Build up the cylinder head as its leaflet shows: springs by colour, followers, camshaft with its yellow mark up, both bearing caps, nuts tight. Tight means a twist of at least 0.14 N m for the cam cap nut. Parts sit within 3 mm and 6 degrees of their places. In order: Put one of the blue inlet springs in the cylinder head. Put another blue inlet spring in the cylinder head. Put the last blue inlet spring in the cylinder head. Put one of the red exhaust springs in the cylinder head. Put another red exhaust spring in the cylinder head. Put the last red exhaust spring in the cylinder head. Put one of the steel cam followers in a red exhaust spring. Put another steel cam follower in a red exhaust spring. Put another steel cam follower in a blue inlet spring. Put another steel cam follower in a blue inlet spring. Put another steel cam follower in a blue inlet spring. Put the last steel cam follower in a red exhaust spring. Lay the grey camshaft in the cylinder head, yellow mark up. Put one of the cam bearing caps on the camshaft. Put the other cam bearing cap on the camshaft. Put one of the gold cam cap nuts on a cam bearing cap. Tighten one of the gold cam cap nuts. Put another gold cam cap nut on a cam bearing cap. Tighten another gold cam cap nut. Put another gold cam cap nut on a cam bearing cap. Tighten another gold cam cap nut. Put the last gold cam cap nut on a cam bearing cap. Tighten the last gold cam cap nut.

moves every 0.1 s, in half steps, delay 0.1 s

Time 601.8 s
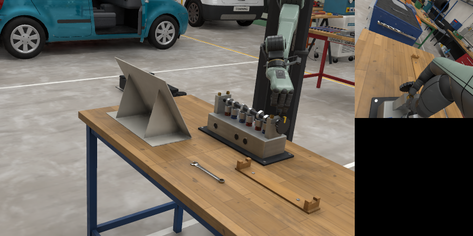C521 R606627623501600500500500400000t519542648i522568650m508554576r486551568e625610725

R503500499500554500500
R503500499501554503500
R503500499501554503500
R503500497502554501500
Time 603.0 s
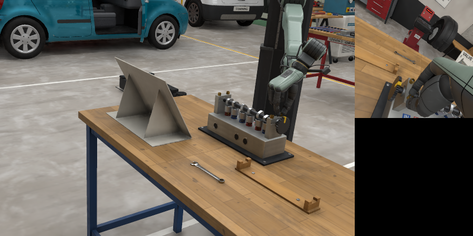C521 R606627624501600499405500469000t519541649i522568650m508554575r486551568e640605716

R501500496503552499500
R501500496503550499500
R502500494502544501500
R502500494502534501500
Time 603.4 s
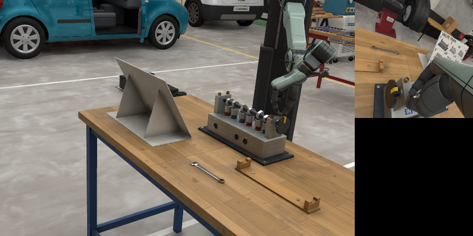C521 R606627624500600498400500508000t519542649i522568650m508554575r486551568e641596708

R501500496503524499500t508518494i502486495
R501500496503514499500
hold
R499500496501500498500
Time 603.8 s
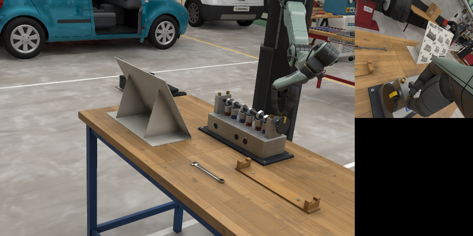C521 R607627624499600499404500528000t519542649i522568650m508554575r486551568e642589703

hold
Rt506514496i501489496
Rt502505499i500496499
Rt500499500i501500500
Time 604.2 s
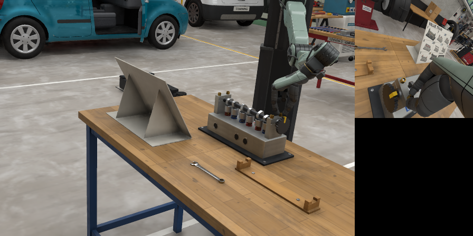C521 R607627624500600499404500528000t519542649i522568650m508554575r486551568e642589703

Ri500501500
hold
Rt501500500i500501500
Rt501497500i500503500
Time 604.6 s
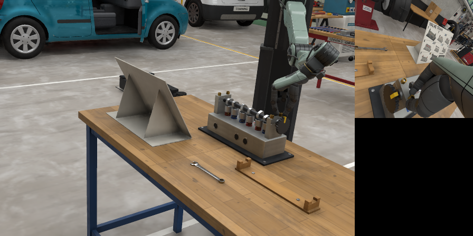C521 R606627623500600499404500528003t519540649i522570650m508554575r486551568e641588703

Rt501495500i500506500m500498503r500499503
Ri499507500m500499505r500498507
Rt500499500i499506500m500499509r500497508
R500502500500498500500i499503500m500500508r500499507
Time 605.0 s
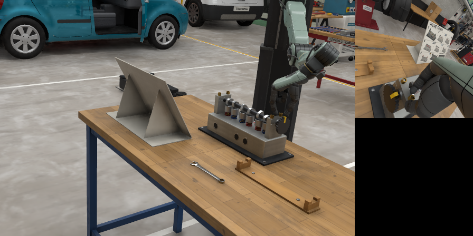C521 R607627624500600499404500528009t519536649i522575650m508553578r486550571e641588703

R502500501500490500500i499499500r500500505
R502498501500480500500i500498500m499500503r500500503
R500498500500468500500i500498500m499500503
R500498500500456500500
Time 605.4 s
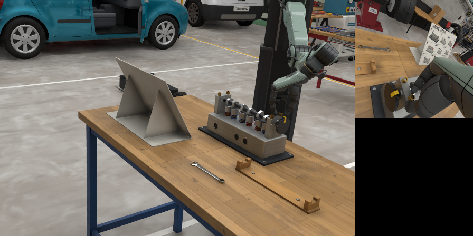C521 R607627624500600499402500520009t519536649i521577650m508552586r486549579e642591705

R499500502500448500500m500500502
R499500502500444500500
R500498500500442500500
R498498499498442499500
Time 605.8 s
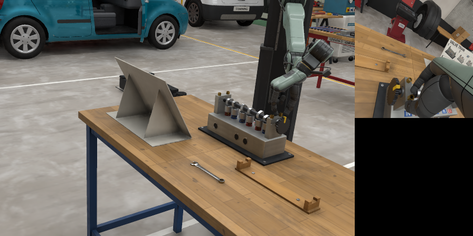C521 R607627624500600500402500482009t519536649i521576650m508552589r486548579e641601713

R498498499498444499500
R498498499500442500500
R498500499500442500500
R500500500498442499500
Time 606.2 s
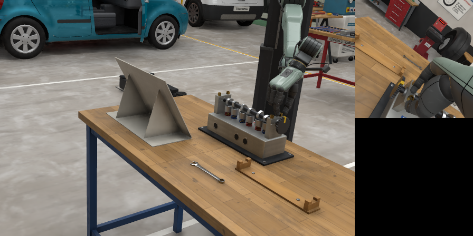C521 R606626623500600500419500441009t519536649i521576650m508552589r486548579e637608720

R500498500499442497500
R499500502501442498500
R498500499500442500500
R498500499499442497500
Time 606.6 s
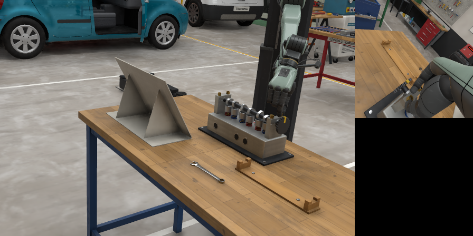C521 R606626623500600500452500412009t519536649i521576650m508552589r486548579e632612724

R498500499499444497500
R500500500501444498500
R500500500501442498500
R498500499501442498500
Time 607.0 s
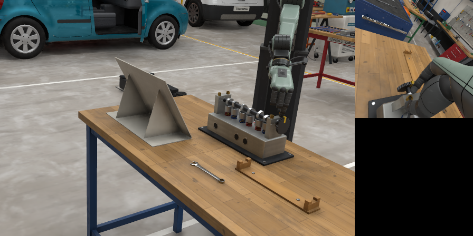C521 R606626623500600500494500400009t519536649i521576650m508552589r486548579e626611725

R500502500501442498500
R500500500501442498500
R500502500501442498500
R500502500501442498500
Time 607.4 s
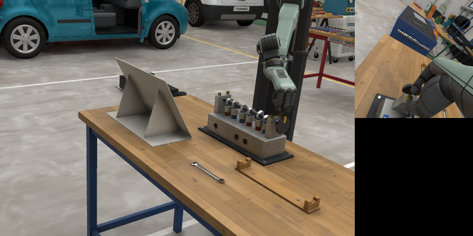C521 R606626622499600500538501408009t519536649i521576650m508552589r486548579e619605721

R500502500501442498500
R500500500501442498500
R502500501501442498500
R499502502500444500500
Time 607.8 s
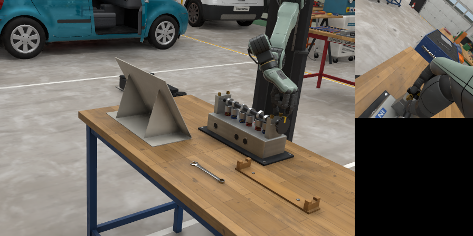C521 R607627622500600500575500433009t519536649i521576650m508552589r486548579e613595714

R499502502500448500500
R502500501500454500500
R502498501500464500500
R502500501500474500500
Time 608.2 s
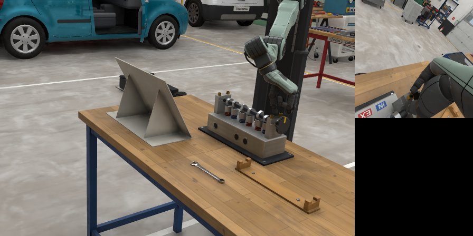C521 R607627622500600500595500468009t519536649i521576650m508552589r486548579e610581706

R500500500500486500500
hold
hold
hold
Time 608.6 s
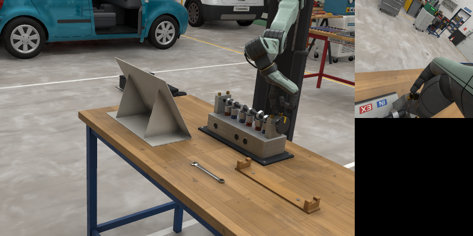C521 R607627623500600500598500480009t519536649i521576650m508552589r486548579e609575703

R500498500500490500500t500504500i500496500
R500498500500480500500t500505500i500494500
R500498500502484501500t500505500i501494500
Rt500505500i501494500
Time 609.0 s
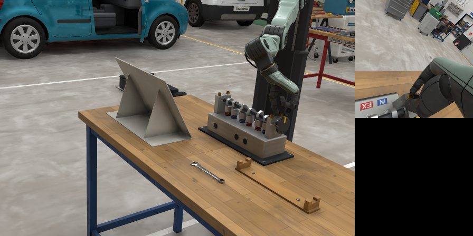C521 R607627623500600500599500489003t519540649i521572651m508552589r486548579e609570701

R500500500500500500500t500501500i500498500
Rt500506498i501493498m500500499
Rt501512496i502488496m500500496r500500497
R500500500t502516495i503484494r500500496
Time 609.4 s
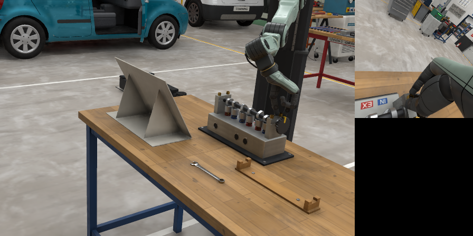C521 R607627623500600501599500490000t519542649i521570651m508552589r486548579e609568700

Rm500500496
R500500500500502500500t502516495i503484494m500500496r500500497
R500500500500510500500m500500496r500500497
R499500502500518500500m500500496r500500497
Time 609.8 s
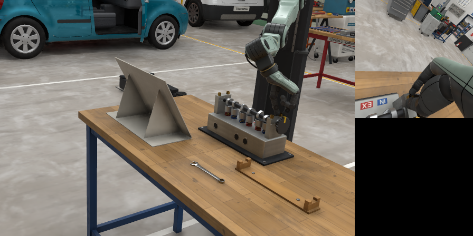C521 R607627622500600501599500488000t519542649i523568650m508552583r486548574e609568700

R499500502500528500500m500500496r500501497
R500500500500538500500
R500500500500546500500m500500497r500501497
R498500499500552500500
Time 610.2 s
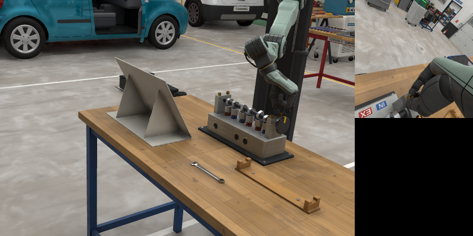C521 R607627623500600501593500464000t518542649i523568650m508552578r486549571e610581706

R498500499500554500500t505516495i501485495m500501498r500501498
R498500499499554502500
R500500500499552502500m500501499r500502499
R500500500498552499500
